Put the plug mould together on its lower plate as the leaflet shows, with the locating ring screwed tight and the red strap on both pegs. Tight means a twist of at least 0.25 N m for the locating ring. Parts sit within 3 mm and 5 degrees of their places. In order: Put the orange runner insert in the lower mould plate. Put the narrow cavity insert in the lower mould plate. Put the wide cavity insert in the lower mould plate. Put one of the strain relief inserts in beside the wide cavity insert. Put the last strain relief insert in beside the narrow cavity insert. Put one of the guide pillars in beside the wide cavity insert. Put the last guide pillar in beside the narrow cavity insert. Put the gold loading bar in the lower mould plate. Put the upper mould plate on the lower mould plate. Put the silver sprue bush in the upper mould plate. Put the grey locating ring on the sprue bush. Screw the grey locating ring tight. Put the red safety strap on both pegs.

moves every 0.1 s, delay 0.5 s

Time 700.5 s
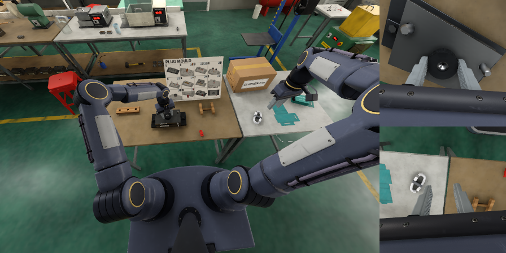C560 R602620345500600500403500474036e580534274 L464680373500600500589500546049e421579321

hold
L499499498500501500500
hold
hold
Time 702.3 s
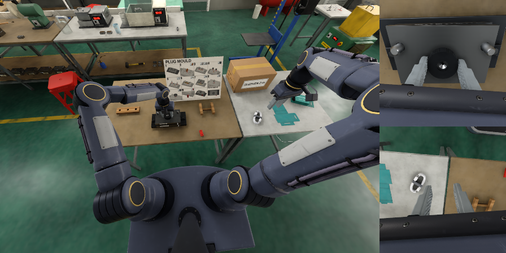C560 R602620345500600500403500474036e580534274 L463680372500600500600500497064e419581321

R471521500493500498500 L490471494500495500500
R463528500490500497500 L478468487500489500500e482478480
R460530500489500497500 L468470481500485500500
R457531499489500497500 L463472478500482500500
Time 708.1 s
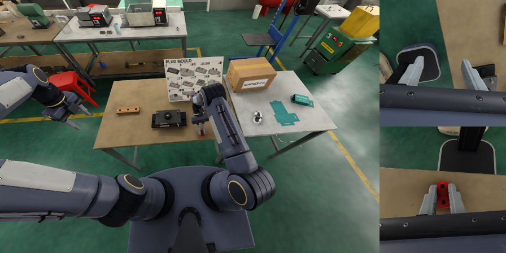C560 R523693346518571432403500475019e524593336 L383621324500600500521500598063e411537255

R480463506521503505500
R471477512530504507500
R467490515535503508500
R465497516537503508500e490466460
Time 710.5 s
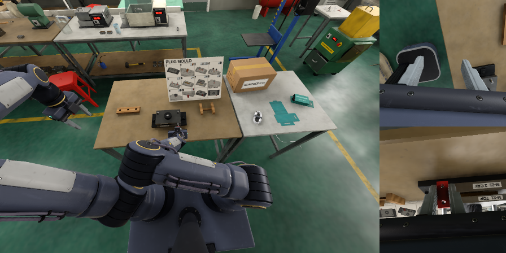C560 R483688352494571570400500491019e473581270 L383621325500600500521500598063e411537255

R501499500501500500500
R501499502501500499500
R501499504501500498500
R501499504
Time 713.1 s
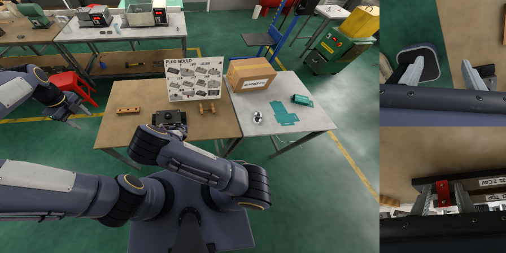C560 R483689360491571570400497491040e476580280 L383621325500600500521500598063e411537255

R504473474
R504463477
R503459481
R503462484
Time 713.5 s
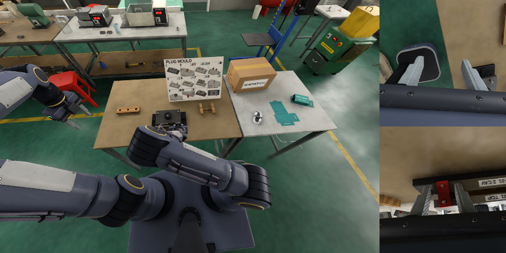C560 R483687355491571570401497490040e475579277 L383621324500600500521500598063e411537255

R503468486
R502479490
R501491496
hold
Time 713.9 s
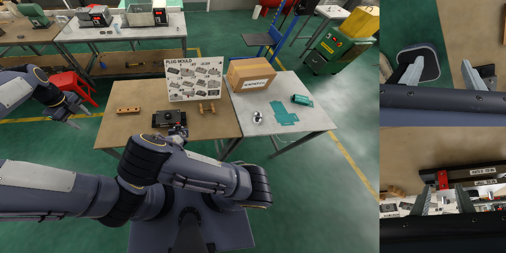C560 R484673347491571570401496490040e480566265 L383621325500600500521500598063e411537255

hold
hold
hold
hold
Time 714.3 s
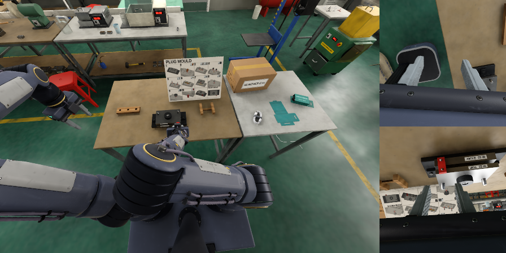C560 R484664343491571570401497491040e485558257 L383621325500600500521500598063e411537256

hold
R501499499
hold
hold
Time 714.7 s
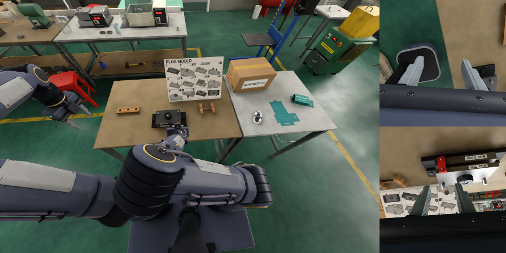C560 R484664343491571570400497491040e485559257 L383621325500600500521500598063e411537255

hold
hold
hold
hold
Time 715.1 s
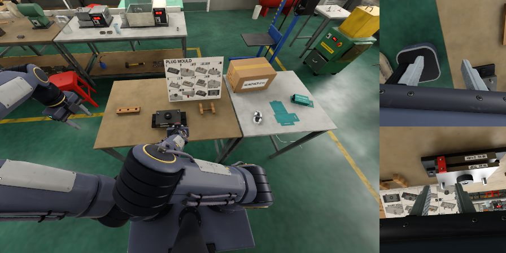C560 R484664343491571570400497491040e485558257 L383621325500600500521500598063e411537255

done
